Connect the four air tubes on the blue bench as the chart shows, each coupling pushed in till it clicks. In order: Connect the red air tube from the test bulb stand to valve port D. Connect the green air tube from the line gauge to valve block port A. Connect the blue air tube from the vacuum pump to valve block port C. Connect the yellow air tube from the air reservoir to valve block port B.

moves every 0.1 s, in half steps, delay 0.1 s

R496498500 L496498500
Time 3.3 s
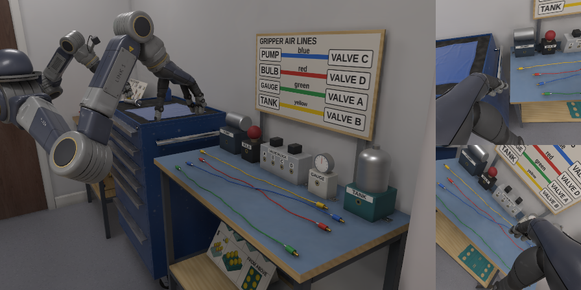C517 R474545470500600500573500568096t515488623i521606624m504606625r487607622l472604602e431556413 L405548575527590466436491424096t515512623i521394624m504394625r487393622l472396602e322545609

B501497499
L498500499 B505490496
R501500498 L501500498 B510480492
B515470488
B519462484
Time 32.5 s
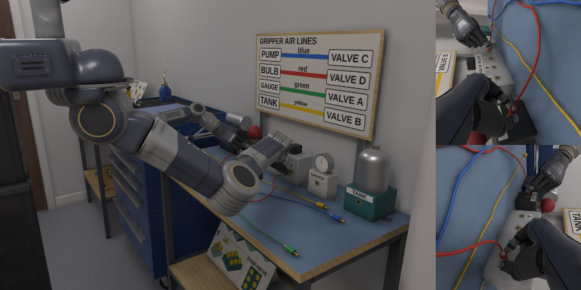C517 R557610525560571537448499586003t516535625i515560626m507545563r489543556l478541552e507575416 L522610583561571535450501587003t515465624i516441626m507455563r490457557l478458551e412583556

Rt499510497i501491497m500500501
Rt499511496i502489496
Rt499513496i502487496l501501500
Rt500518493i503483493 L500498500t502487496i502514496m500500501l500500501
R503500499t502529487i505472487r500500501l501500500 Lt503479492i504522491r500500501
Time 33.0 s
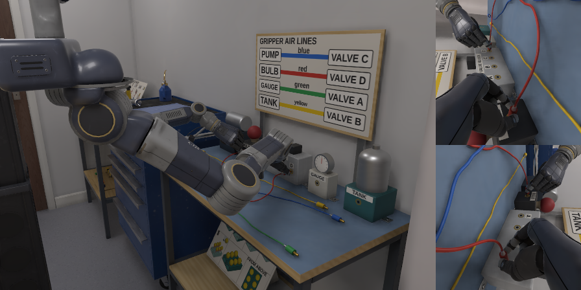C517 R557610525560571537448499586002t516535625i516560625m507545564r489543556l478541551e507575416 L523610583561571535450501587003t515465624i516441626m507455563r490457557l478458551e413582556

R504500500500498500500t504539478i508462477 L502498501t504469485i506532484
R506498501t504539478r501500500 L505500503500502500500t504468485i502533483r500500499
R510498503500496500500m500500499r500500499 L509502501500506500500t506467484i498532482m500500499l500500499
R511500505500496500500t504538479i508462477 L513498506t509465482i505536479
R513500506501496498500 L514498508501504498500t509461478i507538476r500499499
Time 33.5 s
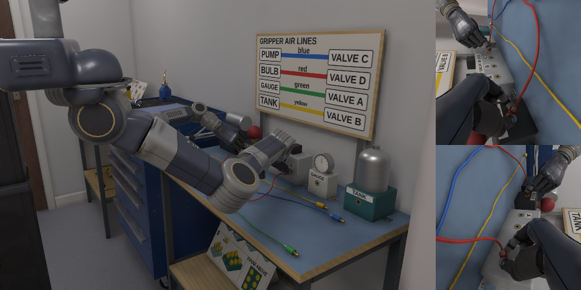C517 R558610525559571538447499585000t516537624i516559625m507545564r490543557l478541552e507574418 L523611584562571533452501588000t513464624i517442626m507455564r490458557l478458552e414581557

L509498508i508538477
hold
hold
R513500506500500500500 L510500511
R517500506500498500500 L513500513500502500500
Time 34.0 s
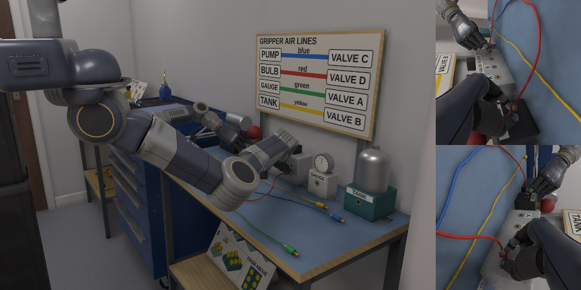C517 R559610525559571539445499583000t516537624i516559625m507545563r490543556l478541551e508574419 L524610584563571532454501589000t516464624i516442626m507455563r490457556l478458551e416580557

R517500506501498498500 L514500511
R515500507501498498500 L513500510
R515500507 L511502509503500499500
L513504510
R515502507 L511506509501500498500
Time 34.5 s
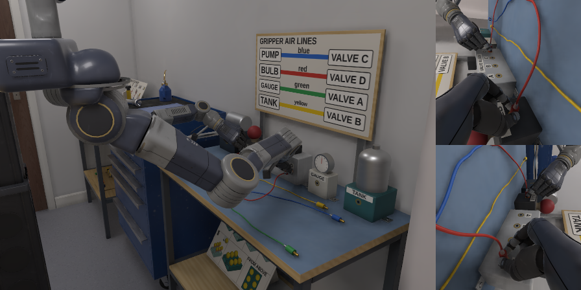C517 R560610526557571541443499582000t517537624i516559625m507545563r490543556l478541551e508573421 L526610585563571531455501590000t519463624i516442626m507455563r490457556l478458551e419577558

Lt501462479
Rt501538479l500501499
hold
R511504504 L509508505
R506504501500506500500e503496495 L503508502500494500500t500463479i509539476
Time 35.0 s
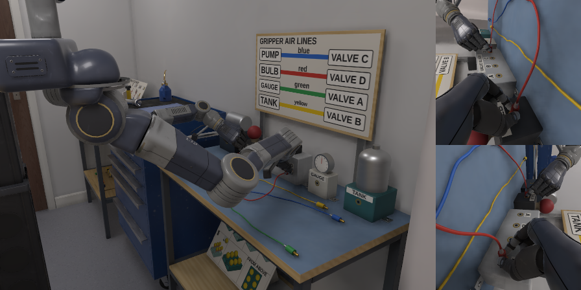C517 R560609526558571541443499582000t519537624i516558625m507545563r490543556l478542551e508573421 L526610585564571531456501590000t520463623i516442626m507455563r490457556l478458551e419577558

R500504500500508500500t499538479e503498488 L499506497500490500500
R496504500501508498500 L496506495502492501500
R492504498501508498500 L494504491500494500500
L494504494500496500500e488504500
hold
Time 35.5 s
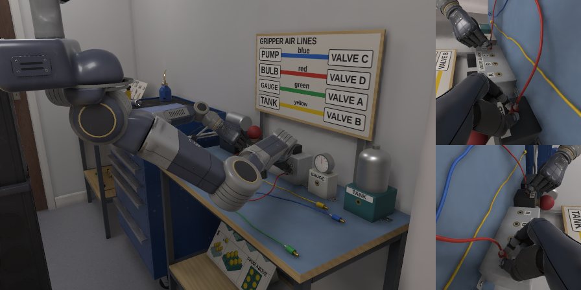C517 R560610526560570538448499585000t516537624i516559625m507545563r490543556l478542551e508573418 L526610584562570535450501587000t518463624i516442626m507455563r490457556l478458551e416580557

hold
Lt501463479i509540475
Rt500529486i506470484 Lt500471487i506532484
Rt500510496i502489496 Lt500490496i502512496
Rt500499500i500501500 Lt501501500i500499500
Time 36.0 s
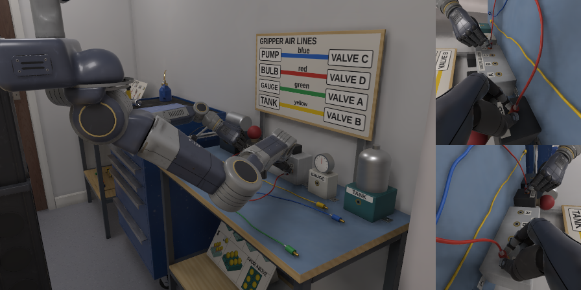C517 R560610526561570537448499586000t515537624i516559625m507545563r490543556l478542551e508573418 L525610584562570535450501587000t517464624i516442626m507455563r490457556l478458551e415580557

R498500499t501498500i500502500 L498504496t501502500i500498500
R497496498t501498500i500503500 L496500495t501502500i500497500
R490482494t501497500i500503500 L489484491t501503499i500497499
R478464487500502500500t500491500i499508500m500498503r500499502l500498503 L479468488499498502500t499508500i499491499m500502503r500502504l501501504
R461446479500514500500i499505500m500499504r500498506l501497505 L469456481500484500500i499493499m500503505r500501503l500501503
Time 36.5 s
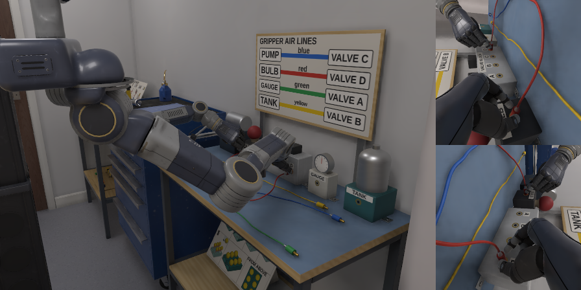C517 R558608525560570537448499586007t516533624i516563625m507545563r490543556l478542551e508573417 L524608583561571535450501587006t518468623i516438626m507455563r490457556l478458551e414581557

R450442470497526501500t499494500m500499508r500499505l501498506 L464452474500472500500t498505501m500501507r500502507l501502506
R452454452499534502500m500500505 L462456470500466500500i500500501m500500506r500501504l500500503
R461470437500538500500r500500502l500500504 L461466472500464500500i500501500m500500502r500500504l500500503
R474486428500538500500m499500502r500500502l501499502 L460478473500464500500t499500500i500501500m500500502r500500502l500500502
R486496423500538500500t500501500r500500502l500500502 L456488476500464500500m499500502r500500502
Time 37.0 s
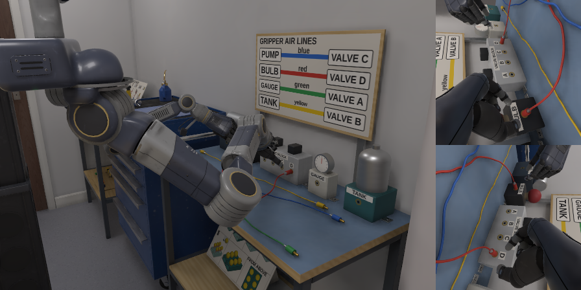C517 R547596512568571519473500596016t515525624i515568625m507544570r490541562l478539558e506575405 L513597577549571551428501569015t516474624i515432625m507457571r490459563l478460557e403587554

R491502422500538500500m500500502r500500502 L454494479500464500500r500500502
R493502423500538500500m500500502r500500502l500500501e466534475 L455498482499464502500m500500502r500500502l501500501e482528468
R493504426499538502500m500500502 L455500482499464502500m500499502r500501501e487526467
R495506427499538502500m500500502r500499501 L455502482500464500500e492526460
R496506430497538501500r500499501 L456504483502464501500l500501501
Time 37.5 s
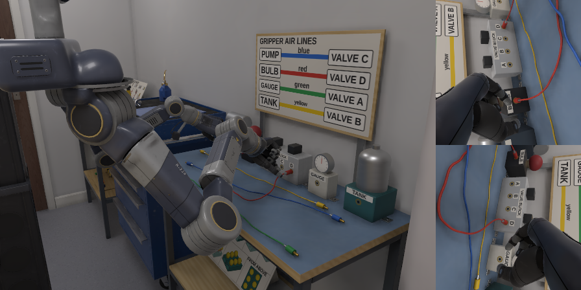C517 R545596490570571495509499600015t515526624i515568625m506543573r490541565l478539560e496585397 L500597572529571564409501541015t515474624i515432625m506457573r490460566l479460559e397596544

R497506431497538501500 L455504485502464501500
R496506430497538501500 L457504486500464500500
R494508429498538499500 L458506489500462500500
R497508428498538499500 L456508487501462503500
R498508426499538502500 L455508485501464503500
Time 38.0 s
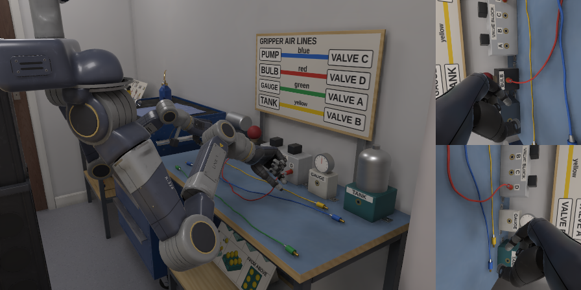C517 R544598470564571470544499590015t515526624i515568625m506543574r490540566l478539560e486593394 L488598569505571570400501507015t515474624i515432625m506457574r490460566l478461560e396603533

R496510425499536502500 L455510485500464500500
R496512425497536501500e468514490 L454512486500464500500
R495514422497538501500e468512490 L454512486502464501500
R494516421500538500500e463516492 L453514488502464501500
R493520423500534500500 L452520487500464500500
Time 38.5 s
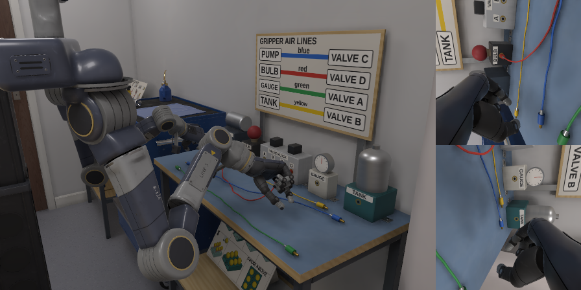C517 R542601448549571449572499569015t515526624i515568625m506543574r490540566l478539560e475598392 L474601565481571568404501472015t515474624i515432625m506457574r490460566l478461560e395605524

R494520429497532501500 L453522485499464502500
R493520442497526501500 L457520486501468503500
R494520459500518500500 L465520488502474501500
R496512476500510500500 L478512494500486500500
hold
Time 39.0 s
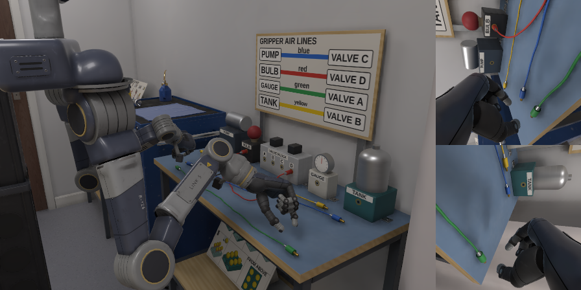C517 R541606433536571439586500550015t515526624i515568625m506543574r490540566l478539560e464602391 L463607562463571560415501447015t515474624i515432625m506457574r490460566l478461560e393607517

L497498501
hold
R498500499 L497502501
R500512496 L495512504500502500500
R502524492500498500500 L494524506500504500500
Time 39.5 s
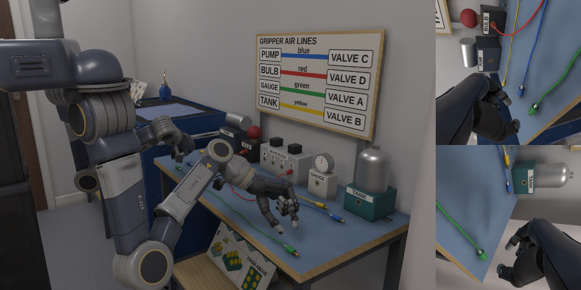C517 R541607431535571439587500549015t515526624i515568625m506543574r490540566l478539560e463603391 L462608562462571559416500446015t515474624i515432625m506457574r490460566l478461560e392607516

R502534489500496500500 L493532508500504500500
R501538491501496498500e471502487 L495536509500506500500
R501536494 L496536507
R501530494 L496532502
R499524497 L497524501
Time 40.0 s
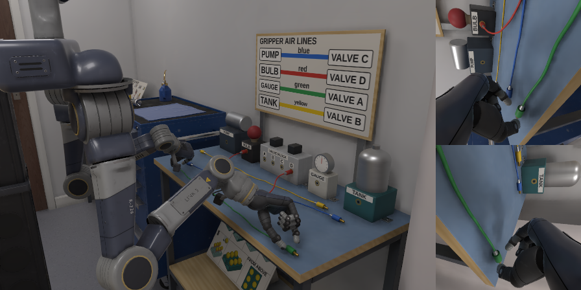C517 R542617429537571440586499551015t515526624i515568625m506543574r490540566l478539560e456603388 L461617564464571561414500449015t515474624i515432625m506457574r490460566l478461560e387609507

R498516499 L497516501
L497508501
R498500499
R498500499 L498500499
hold
Rt500503500i500496500 Lt500496500i500504500
Rt500504500i500495500 L498500499t500495500i500505500
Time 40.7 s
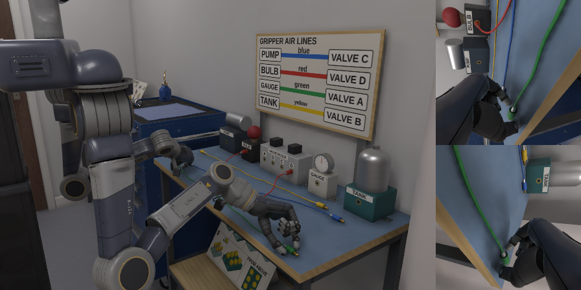C517 R542620429537571440586499551014t514526624i515568625m506543574r490540566l478539560e455603387 L461620564464571561414500449015t515474624i515432625m506457574r490460566l478461560e386609503

R497500501 L498502499i500505500
Rt501504500i501495500 Lt500496500i500505500
Rt501504500i501495500 Lt501496500i501505500
Ri501494500 Lt501496500i501506500
Rt501504500i501494500 Lt500495500i501507500
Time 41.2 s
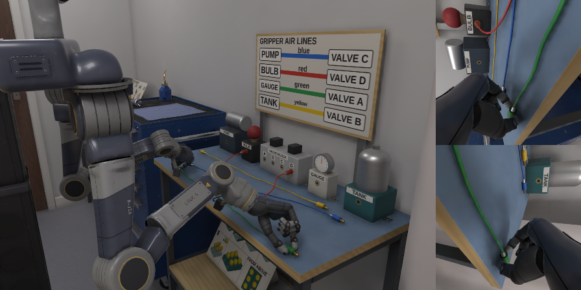C517 R542620429537571440586499551006t515532624i515562626m506543574r490540566l478539560e455603387 L461620564464571561414500449006t515468624i515438626m506457574r490460566l478461560e386608503

Rt500504500i501493499 Lt500495500i501507500
Rt500502499i501495498 Lt500497499i501506498
R498502499499500502500t501508497i502489496m500500499r500500498l501500498 Lt501491497i502512496m500500498r500500498l501499498
R498498499t502514495i503484494m500500497r500500497 L497500501t502485494i503518493m500500497r500500497
R496482500500498500500t502517494i503482493l501500497 L497484498500502500500t502482494i503518493m500500497l501500497
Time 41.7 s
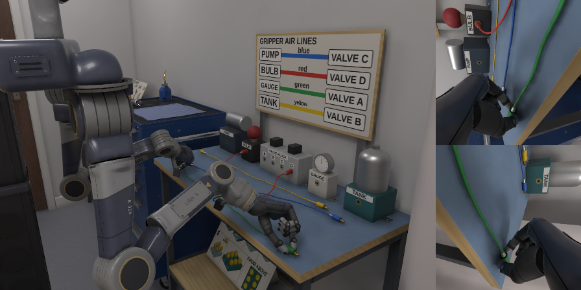C517 R542620429537571439586500551003t515534624i516559625m506543573r490540565l479539559e455603387 L461620564464571561414501449003t515466624i516441626m506456573r490460565l479461559e386609503

R495462501500494500500t501514496i502486495m500500497r500500497 L498462496500506500500t502482494i503519493m500500497r500500497l501500497
R491438504500482500500t501508497i501491497m500500497r500500497l501500497 L498438492500516500500t502487496i503514495m500500497r500500497
R485422510500470500500t501507498i501493498m500500497 L499424486500528500500t501491497i501509497m500500497r500500497l500500498
R478420513500466500500m500500497r500500497l500501498 L500422477500536500500m500500497r500500497l500500498
R474426519500464500500m500500497l500500498 L505426468500538500500t501491498m500500497l500500498
